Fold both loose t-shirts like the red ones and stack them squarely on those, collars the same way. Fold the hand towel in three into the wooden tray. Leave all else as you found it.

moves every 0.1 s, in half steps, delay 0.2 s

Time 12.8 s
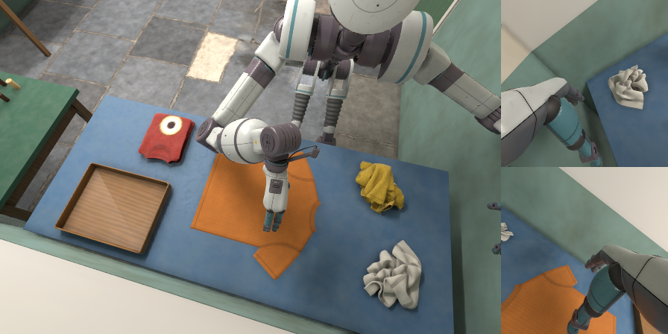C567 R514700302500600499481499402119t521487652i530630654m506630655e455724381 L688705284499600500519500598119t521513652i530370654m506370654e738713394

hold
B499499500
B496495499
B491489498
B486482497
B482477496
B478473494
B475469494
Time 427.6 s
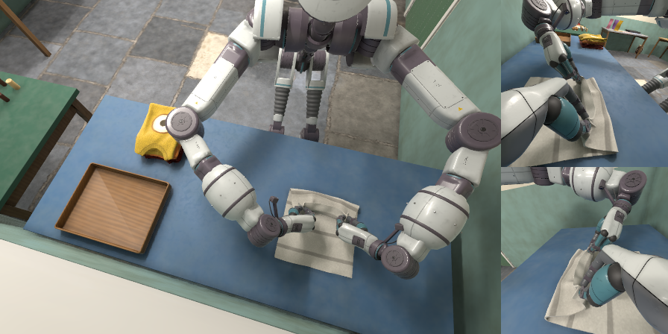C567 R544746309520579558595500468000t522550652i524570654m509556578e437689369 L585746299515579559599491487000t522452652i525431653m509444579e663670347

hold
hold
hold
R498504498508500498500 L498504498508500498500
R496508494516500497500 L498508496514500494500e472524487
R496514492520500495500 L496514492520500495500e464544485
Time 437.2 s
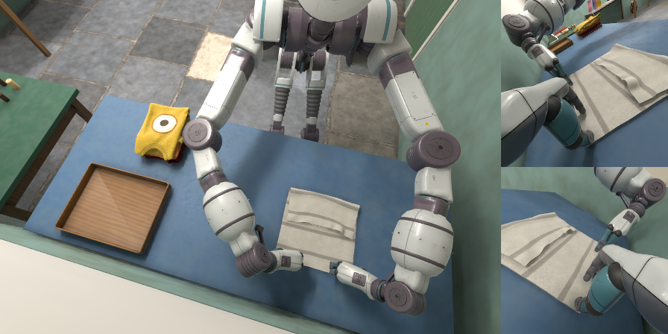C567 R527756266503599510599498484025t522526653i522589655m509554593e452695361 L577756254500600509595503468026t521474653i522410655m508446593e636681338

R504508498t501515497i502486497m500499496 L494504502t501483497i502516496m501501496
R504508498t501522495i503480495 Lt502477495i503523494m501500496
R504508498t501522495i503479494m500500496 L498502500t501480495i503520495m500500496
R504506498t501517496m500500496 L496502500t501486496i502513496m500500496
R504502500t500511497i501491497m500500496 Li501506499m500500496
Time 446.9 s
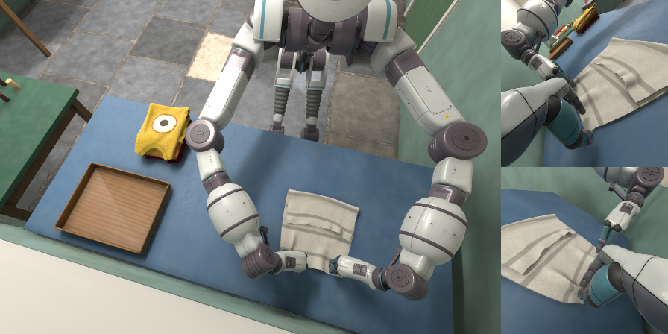C567 R531757265503599510599498484000t523547652i526568654m509556578e454694360 L574752254496599490595501467025t521474653i522411654m509445593e651676342

L474502501
L482506501
L492514502e492500496
L494520500
L498524500
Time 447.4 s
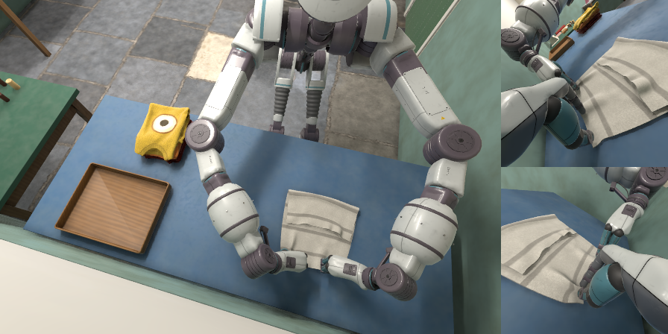C567 R531757265504599510599498484000t523547652i526568654m509556578e454694360 L568752254496599490595501467025t521474653i522411654m509445593e648677341

L496524500
L500516500
L500510500t501500500
Lt501499500
hold
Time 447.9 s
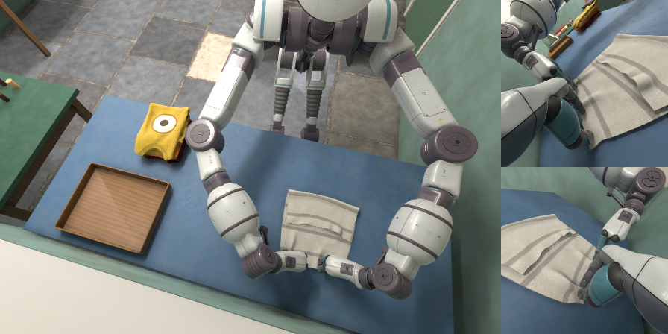C567 R531757266504599509599498484000t523547652i526568654m509556578e454694360 L567756255495599490595501467025t521474653i522411654m509445593e647678341

Li499498501
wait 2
L502510498
Lt501497500i500501500
L504510496i501504499m500500499
Lt501493499i501508499m500501497
L504510496t501487497i502514497m500501496
L506510498t502481495i503519495m500501496
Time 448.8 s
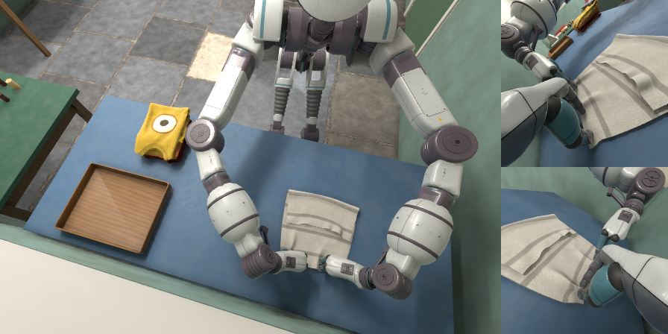C567 R531757266504599509599498484000t523547652i526568654m509556578e454694360 L567756254495599490594501467023t521472653i522412655m509445593e647679341

L506510498t502479494i503521494m500500496
L506508498t501484496m500500496
L506504496t501490497i502511497m500500496
L506504496t501490498i502510497m500500496
L506506496t501490497i502512497m500500496
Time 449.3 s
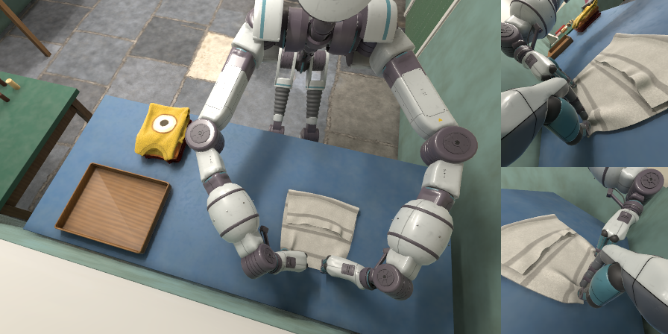C567 R531757265504599509599498484000t523547652i526568654m509556578e454694360 L568756254495599490594501467000t523453649i525430651m509446586e647679341

L506506496t501489497m500500496
Lt501488496i502514495m500500496
L508508496t501487496i502515495m500499497
Lt501486496
L508508496i503516495m500498499
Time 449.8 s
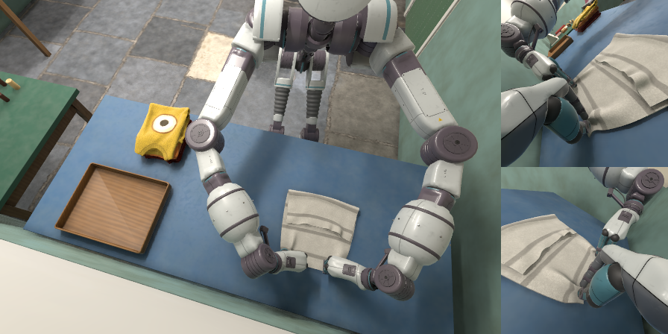C567 R531757266504599509599498484000t523547652i526569654m509556578e454694360 L569756254495599490595501467000t523452650i525431652m509446580e648679341

L508508496t501485495i503517494
L508508496t501484494i503518493
Li503519493
hold
Lt503485495
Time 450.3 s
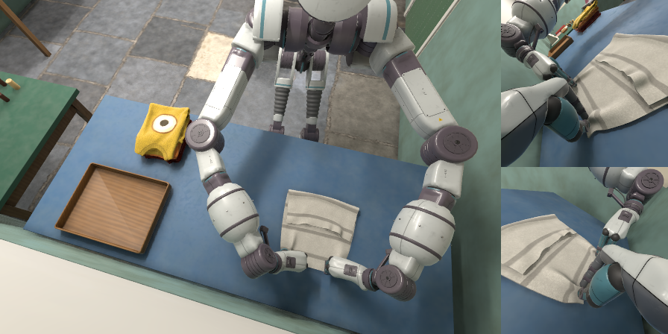C567 R531757266504599509599498484000t523547652i526569654m509556578e454694360 L570756254495599490595501467000t521450650i525431653m509444579e648679341

Li503516493
Lt503488496
Lt503487496i503517493
hold
hold
Lt504486495i502519492
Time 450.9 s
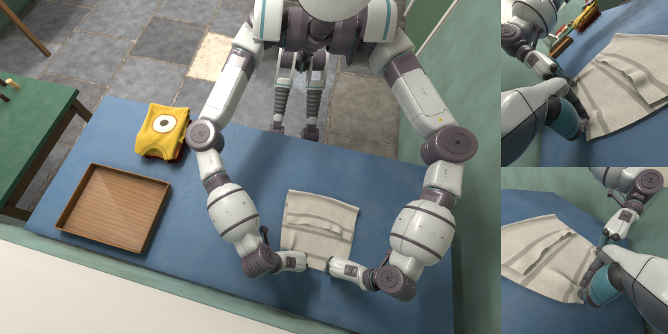C567 R531757266504599509599498484000t523547652i526569654m509556578e454694360 L570756253495599490595501468000t521447650i527434654m509444579e648679341

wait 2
L504504500502500500500t502491497i500514494m500501503
L504500500t501502501i498503499m500502509
L504496498502500502500t500511503i497493501m499500510
L502490498t501510503m499502510
L502488498502498504500t501512502i497489501m499500507
L498488500t501503501i499496501
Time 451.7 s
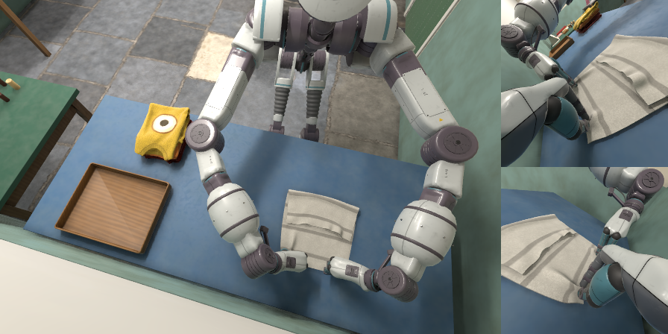C567 R531757265504599510599498484000t523547652i526569654m509556578e454694360 L571755253494599491595503468000t521455653i525430654m508445589e648679341

L496494500t500504500i499496500
L494498502t500501500i500499500
L492500502t500505500i500496500e498492498
L492500502t500501500i500499500
L492500502t500504500i499496500
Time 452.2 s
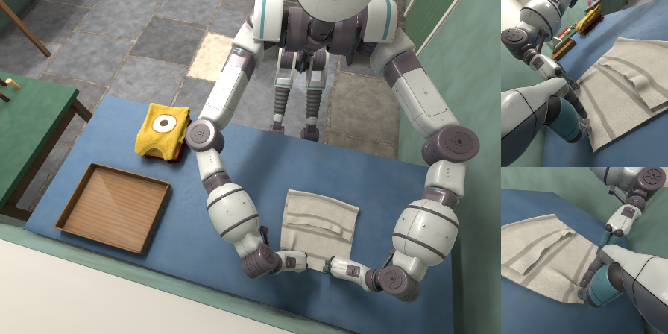C567 R531757265504599510599498484000t523547652i526569654m509556578e454694360 L569753254493599492595504468006t521461653i524423655m508445593e649678341

L494502504t500501500i499499500
L492502504t500504500i499496500
L492502504t500506500i499493500
Lt500510500i499490500
Lt500511500i498489500
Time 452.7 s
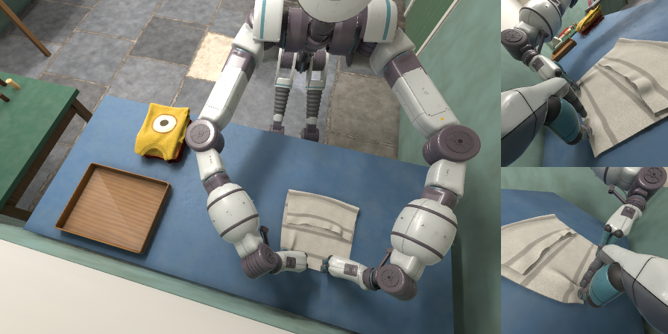C567 R531757265504599510599498484000t523547652i526569654m509556578e454694360 L567753255493599492595504469013t521466653i523419655m508445593e648678341

L500506498i499492500
L500512498t500505500
L500518500
L500518500
L500516498
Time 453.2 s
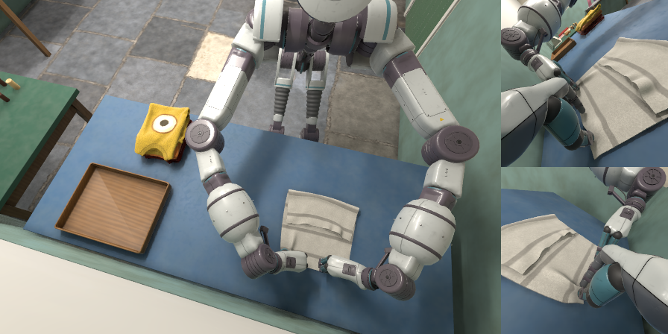C567 R531757265504599510599498484000t523547652i526569654m509556578e454694360 L567755255493599492595504468030t521477653i522408655m508445593e648679341

L500514498
Lt501501500
L500514498
hold
hold
L498514500i499499499
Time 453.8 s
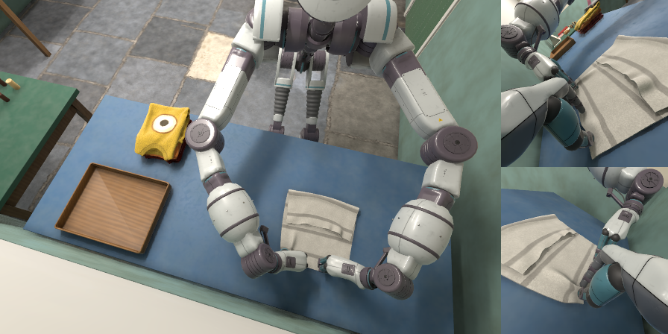C567 R531757266504599509599498484000t523547652i526569654m509556578e454694360 L567756255493599491595504468030t521477653i522407655m508445593e648680341

L496514500t501499500i500502500
L496514500t501497500i500504500m500500499
L494514500502500504500t501491499i501509499m501500497
L494514500t502482497i502516497m501501496
L494514502t502474495i503523495m500500496
L494514502t503476495i503520495m500500496
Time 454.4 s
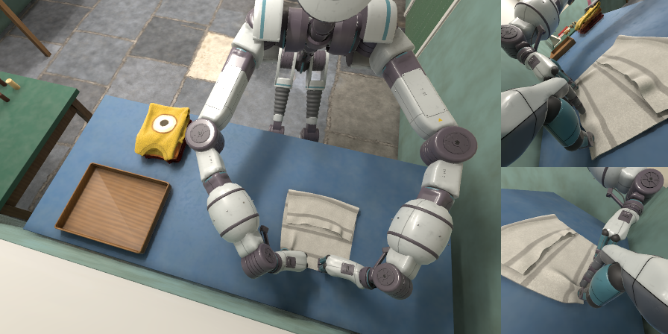C567 R531757266504599509599498484000t523547652i526569654m509556578e454694360 L566756255493599491595504469022t520473652i523415654m509446590e648680341

L494512502502500504500t502483496i502514496m500500496
L494508500t501492498i501508498m500500496
L496508500t501495500i501506499m500500496
L494508502502502502500m500500496
L494508502t501494500i501507499m500500496
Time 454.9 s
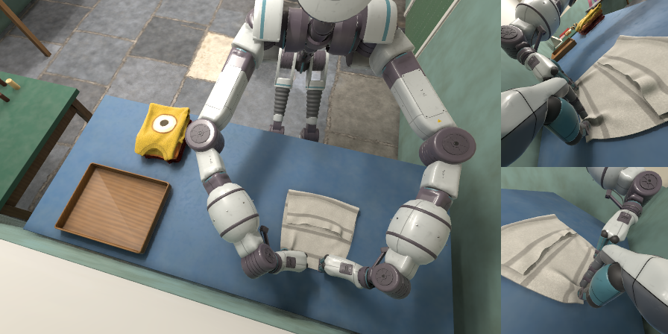C567 R531757266504599509599498484000t523547652i526569654m509556578e454694360 L565757255491599492595506469000t522454649i525430651m509446584e648681341

L494510500502500502500m500500496
L494510500t501493498i501508498m500499497
L494512500500500502500t501492498i501509498e498502500
L494512502500500504500t501490497i502511497m500499499e500502498
L494512502t501486496i502514495
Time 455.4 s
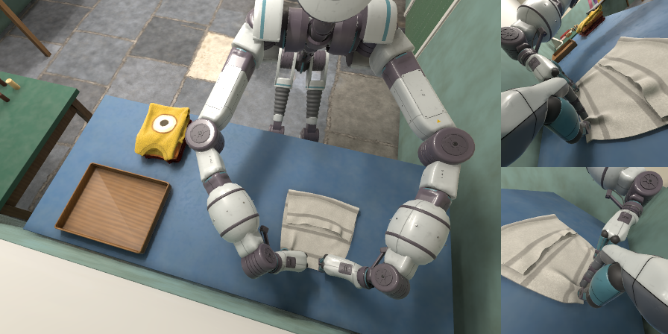C567 R531757266503599509599498484000t523547652i526569654m509556578e454694360 L564756256490599492595507468000t522454651i525431652m509445579e647681341

L494514502502500502500t502483495i503515494
L492514502t502482494i503516493
L492514502t502482494
Li503517493
hold
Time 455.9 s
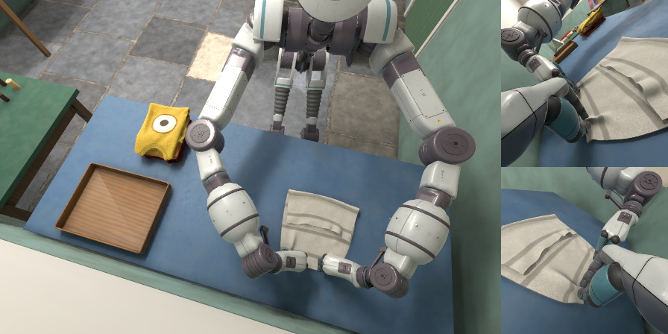C567 R531757266503599509599498484000t523547652i526569654m509556578e454694360 L563756256489599492595508468000t522454651i525431653m509445579e647681341

Lt502482494
Li502518493
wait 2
Lt502481494
L498514500t502481493
hold
Lt502481493i503519492
R500504500 L498512500
R502490502494500502500 L498496504494500504500
R502472506486500504500 L500478508488500506500
R504460512480500505500 L504466512484500505500
R503456520478500505500e451470520 L505458516482500505500
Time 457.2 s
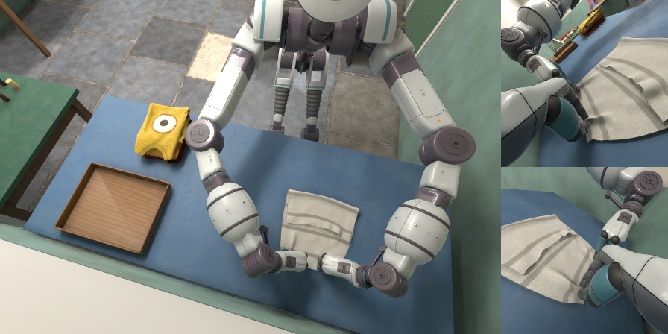C567 R531756266503600507599499484000t523547652i526568654m509556578e451693361 L562755256488599490594508468000t522453651i525431653m509445579e651680342

R507460524478500505500e453468520 L507460524482502505500
R507462526480500505500 L509464526484502505500
R509468530480498505500 L511468530484500505500e561478530
R509468534480498505500 L513468532484500507500e561478532
R511472540480500505500 L513470540484500507500
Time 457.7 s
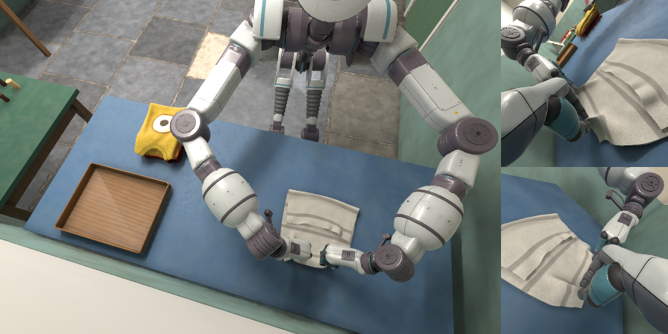C567 R533745270497599488599501483000t523547652i526568654m509556578e439685367 L564746261484596475594507466000t522453651i525431653m509445579e666674348

R513472544480500505500 L515474545484500505500
R514476547480500505500 L517476545484500505500
R514478549480498505500 L516478547484502505500
R514482551480498505500 L518484549484502505500e557488542
R514484553480500505500e469480523 L518486553484500505500
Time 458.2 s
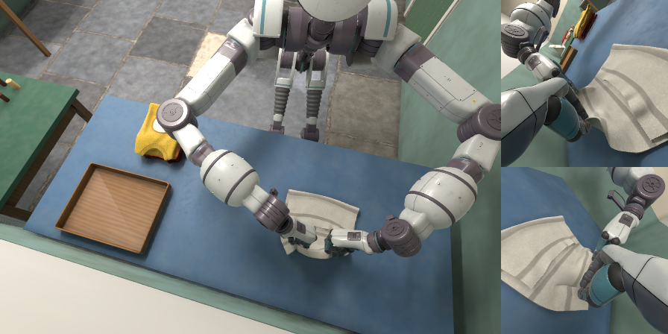C567 R536738280492595470599503483000t523547652i526568654m509556578e429680373 L567738271480590461594506466000t522453652i525431653m509445579e681671358

R516490555482500503500 L518488555484500505500
R516490555480500505500 L518490555484502505500
R516498557480498505500 L518498555484502505500
R516502555480500505500 L518502555484500505500
R516506555482500505500e488512514 L518506555484500505500e544498548
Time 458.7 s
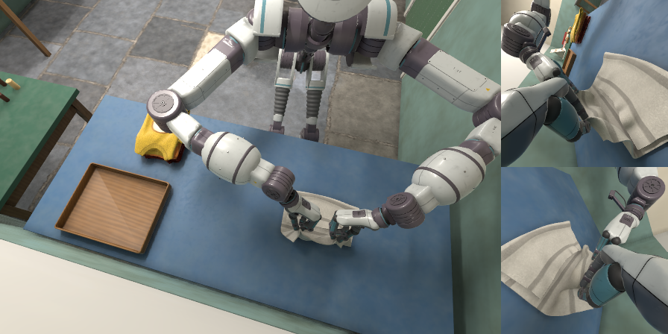C567 R539735293488587453598505483000t523547652i526568654m509556578e423678379 L572735284476582448593505465000t522453652i525431653m509445579e695669370

R516510555480500507500e490518512 L518508553484502505500
R514512553480500507500e490522512 L518512551484502505500
R514516549480500505500e496532510 L516516549484500503500
R515520545480500505500e500538508 L514518547484500503500
R513524544480500505500e498544510 L515522545484500505500
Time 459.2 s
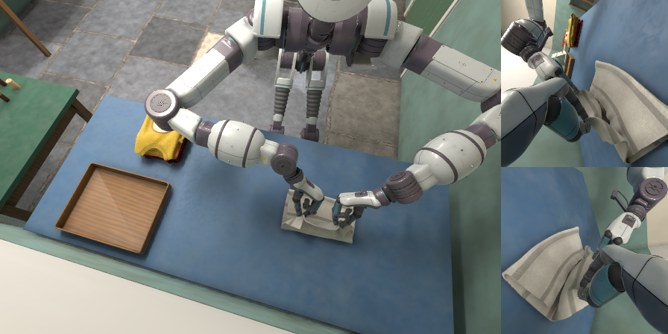C567 R543736306484577438598506482000t523547652i526568654m509556578e420683382 L576736297473572436593503464000t522453652i525431653m509445579e706669382

R513528540478500507500e504546506 L515528541484502505500
R513530536478498507500 L513530536482502505500
R511532532480498507500 L509532532482500505500
R507532528482500505500 L507532528484500505500
R503522518486500504500 L503520518
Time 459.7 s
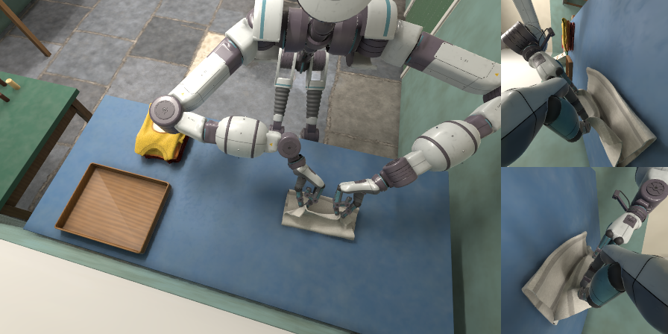C567 R546742316481563425598508481000t523547652i526568654m509556578e421695384 L580742306470560426593502463000t522453652i525431653m509445579e712672391

hold
R500500500
hold
hold
hold
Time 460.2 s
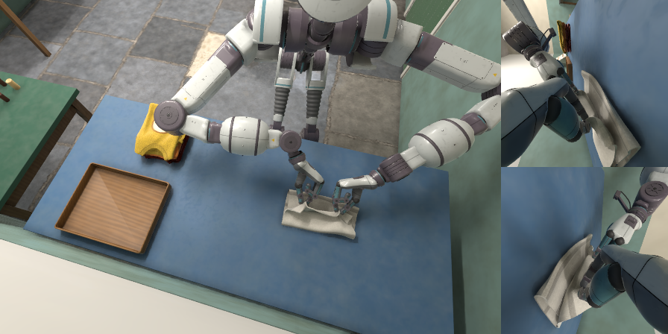C567 R547745318479557420598508481000t523547652i526568654m509556578e421699385 L581746309469555423593501463000t522453652i525431653m509445579e713674393

hold
L500498502
L500498502498500500500
hold
hold
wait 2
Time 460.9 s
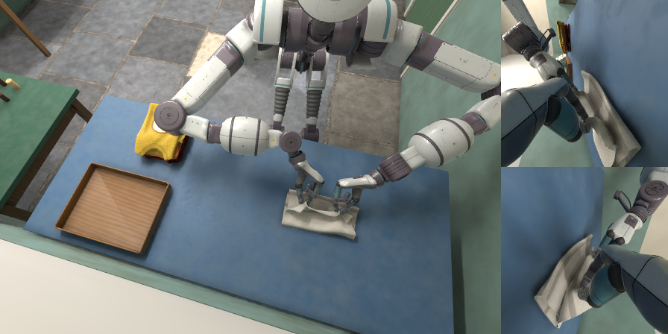C567 R547745319479557421598508481000t523547652i526568654m509556578e421699385 L581745309469555422593501463000t522453652i525431653m509445579e713675393

hold
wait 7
R500508504492500502500 L502508502494500502500
R500514506484500503500 L504514506486500504500
R500518510482500505500 L504518510482500505500
R500514508482500505500 L506514510482500505500e509556532
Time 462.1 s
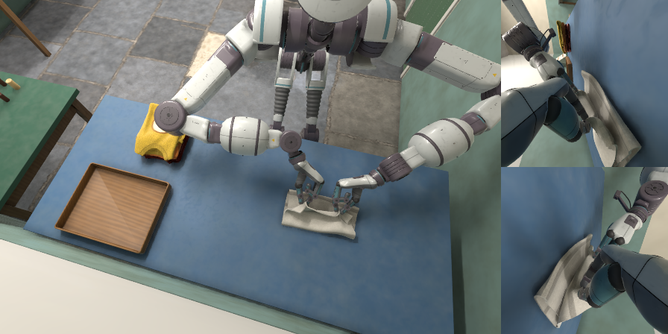C567 R547746319479554419598508480000t523547652i526568654m509556578e421702386 L581746309468553421593501463000t522453652i525431653m509445579e714678395

R500516508482500505500 L506514508484500503500
R498516506482500505500e504526508 L504514506484500503500
R498514506482500505500 L504514506484500503500
R500514506484500505500 L504514506484500505500
R500516508484500503500 L506512506484500505500
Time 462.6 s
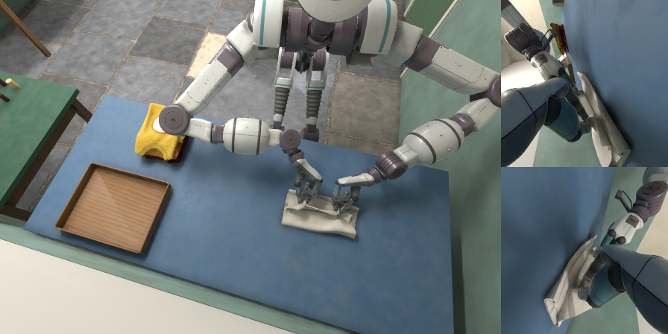C567 R546749320477540411597509479000t523547652i526568654m509556578e422709389 L581749311467540414593499463000t522453652i525431653m509445579e716692403

R498514506484500503500 L504514506484500505500
R498516506484502505500 L504514506484500503500
R498512506486502506500 L506512506488500504500
R496508508 L510508504
R494502508496500500500 L512502504
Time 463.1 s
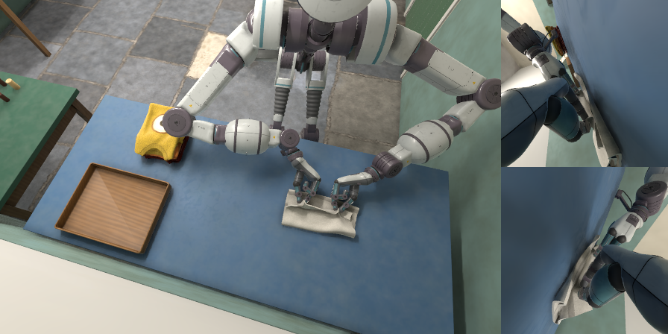C567 R546752322475527407597510477000t523547652i526568654m509556578e423717392 L582752313465527410593497463000t522453652i525431653m509445579e717705412

R494500508 L510500504
R494500506 L508500504
R494500502 Lt502481493
Li504520492
hold
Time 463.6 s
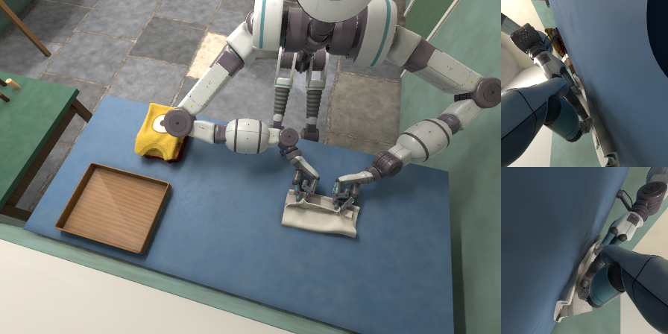C567 R545752323475524406597510477000t523547652i526569654m509556578e422717394 L584752314465525410593497463000t522453652i524430654m509445579e717704414

Rt502522492 Lt502481493i504521492
hold
R496500500t501520492i502480491m500500501 L506502500t501485495i501517494
R494500502t500512496i500488496m500499506 L508502500t500489496i500513495
R492500506t500499499i499500499m500499507 L510502500t500490497i501512496m500500501
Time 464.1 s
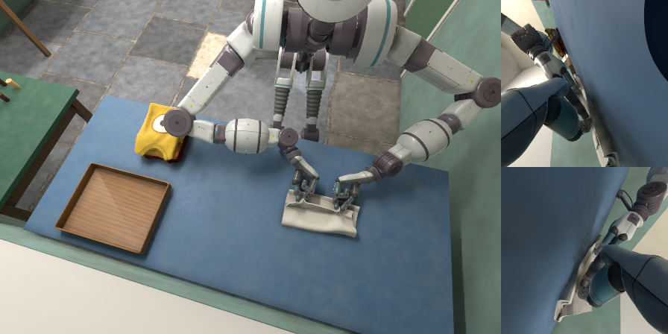C567 R545753323476524406597510477000t522547653i525569654m509556578e422717394 L584752314465525410593498463000t522453652i526430654m509445579e718704414

R492500508t500492501i499506501m499499512 L512500502t500496499i501506498m500499504
R494500508t500491502i499508502m499499510 L510500504t500504500i500497500m500501510
R496500506t500491501i499509501m500500503 L508500504t500510501i499491501m500501508
R496500506t500496500i500503500m500500503 L508500502t499507501i499494501
R494500506t500495500i499506500 L508500502t500508501i499492501m500500503
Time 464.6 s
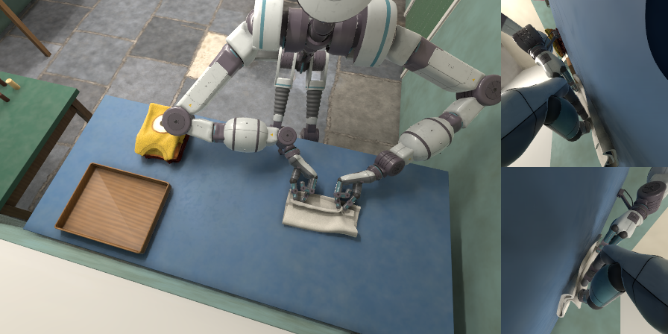C567 R543753325475524406597510477003t521541653i524575655m508554592e420717395 L587753315465525410593497463000t522456652i524427654m509445587e719702415

R495496516504500500500t500499500i500502500m500500502 L509496516504500498500t500503500i500497500m500500503
R503488536514500496500t500496500i499504500 L513486542512500496500t500506500i499495500
R510480548522500493500e498480490 L512476554520498497500t500501500i500499500m500500503
R510478546524502491500t500494500i499505500 L509474544524496497500t500504500i499497500
R507476530524504489500t500493500i499507500 L503474524526492501500t500506501i499494500m500500502
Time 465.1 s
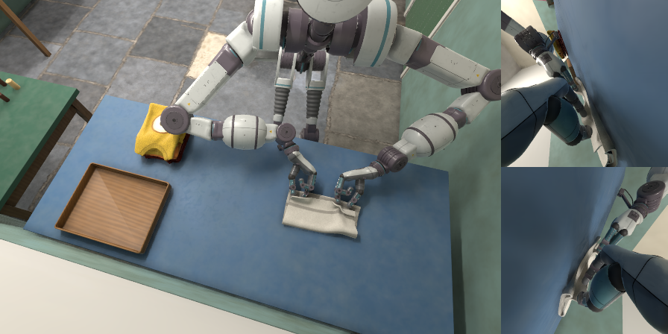C567 R544751331476532408597509478011t521536653i523580655m509555593e419716396 L590751321466532412593498464012t521465653i523419655m509446591e722695419

R502476510523508483500 L502474504528490505500t500506500
R498470496519512477500 L500472498528488507500e502486498
R496468494517514475500 L502468492528486509500e502492500
R494466494517514475500 L504470496530484509500e500490498
R490464492517514475500 L506464490528482509500e500486496
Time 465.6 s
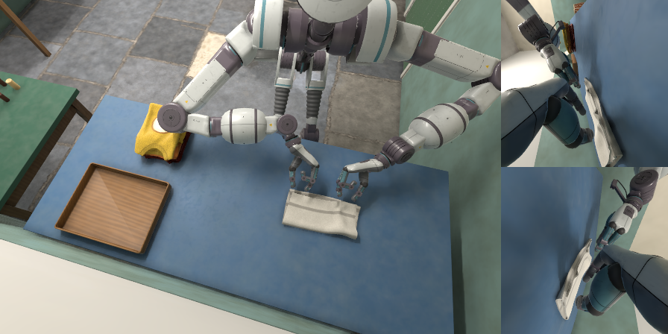C567 R544745335477552418596498472021t521530653i522587655m509555593e418712395 L591745324472552419596510474021t521471653i522413655m509445593e723687418

R488466490517514473500 L504468488530482509500e500490494
R486468488517516473500 L504472486530484511500e500494494
R490476490515512476500 L504478488524486509500
R496486494508506488500 L504488494514492504500
R498496498502502496500
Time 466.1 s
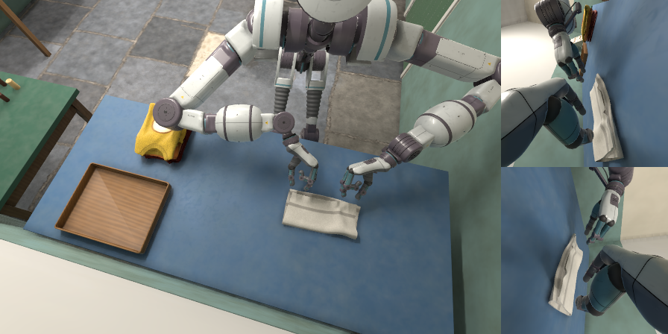C567 R542738333481568429589482459021t521529653i522587655m509555593e415709397 L592738322478568430597522492021t521471653i522413655m509445593e723685417

hold
hold
R496494494508506488500 L502496494512492504500
R492490488515514478500 L504490488524486509500
R491490484521520475500 L503490484530480509500
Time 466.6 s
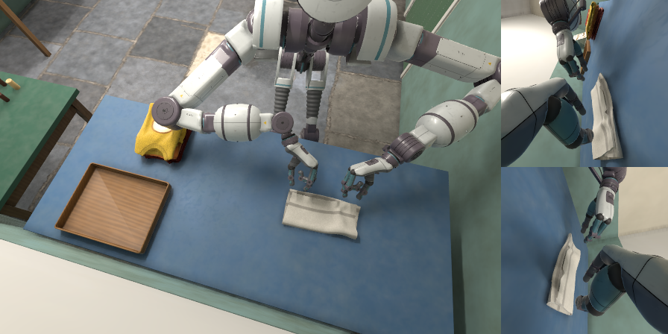C567 R541737333483571432588480456021t521529653i522587655m509555593e414709398 L593737322479571433597524496021t521471653i522413655m509445593e723685416

R491496482521522477500e502498496 L501494482530478507500
R493496480521522479500 L499498478530476507500
R493496476521524479500 L501496474530476507500t500501500
R491496474523524479500 L499498474530476505500
R491498472523524479500 L499498472528476505500
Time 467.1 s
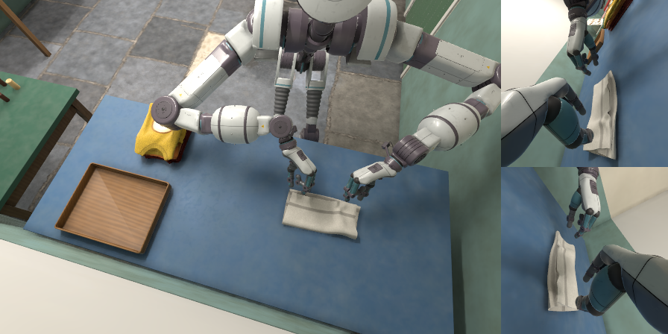C567 R539736329488585449572473437021t521529653i522587655m509555593e414709397 L593736318484586451593529521021t521471653i522413655m509445593e721688411

R489498470523524481500 L497498468528476505500
R489498470523524481500 L497498466528476507500
R489496468521524481500 L497498466528476507500
R489498468521524481500t500499501i500501500e506498492 L499498464528476505500
R489498468521522481500 L497498466528478505500
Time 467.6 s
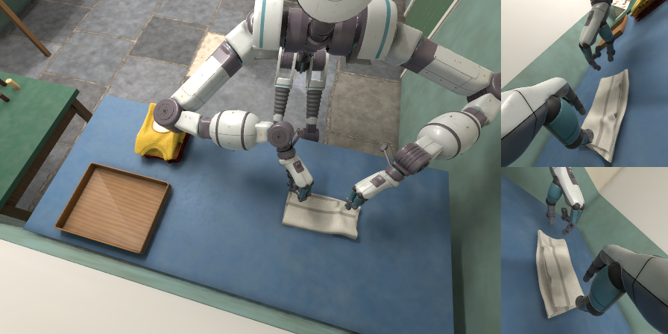C567 R537736322495595470552476418021t521529653i522587655m509555593e417710395 L593736311487595471584526547022t521471653i522413655m509445593e716692402

R489498468519522481500t500499500 L497498464526478505500
R489502468519522483500 L497502466526478505500
R489500470519522483500 L497500466526478505500e477504463
R489500470519520483500 L499500468524480505500
R489500472519520483500 L499500468522480505500i500499499
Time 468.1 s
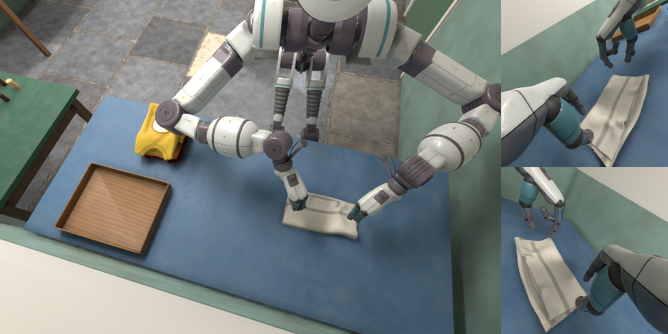C567 R535736315507599487531485406023t521528653i522588655m509555593e419710393 L592736303486599493572515567022t521471653i522413655m509445593e710694393

R491500474517518485500 L497500470522480505500
R491500476516518487500 L499500472522482505500i500499500
R491500478514516486500 L501500476520484503500
R493502480512516486500 L501500478518484503500
R494500488508510492500 L498500486510490502500
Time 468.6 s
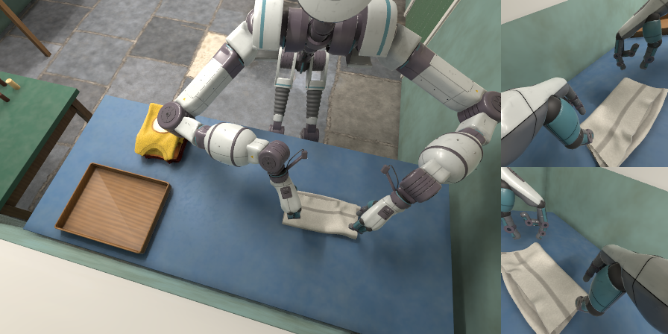C567 R533736309520598500515497401023t521528653i522588655m509555593e420712392 L592736296482598510560503580022t521471653i522412655m509445593e705696385

hold
R500498500500500500500 L500500502500500500500
hold
R502502502t500499500i499501500 L500500502t500502500i500499500
R506508510498502500500e496500504 L502506510498498500500
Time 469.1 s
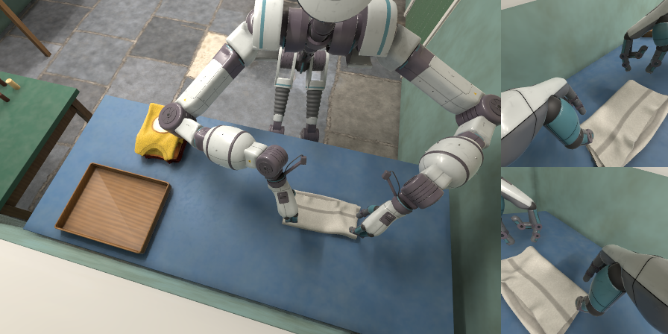C567 R532736307524597503510500401023t521528653i522588655m509555593e421712392 L591736295480597514556500583022t521471653i522412655m509445593e703696384

R509514522496504502500i500502500 L503512520496494502500
R513516530492506502500t501498500i500502500 L503516530494492502500t500502500i499499500
R517518535492508502500t500499500i500501500 L503518534492492502500
R517522535492508502500t500497500i499502500 L503520536492492502500t500502500i499498500
R517522537492506502500t500499500i500501500 L503522536492492502500
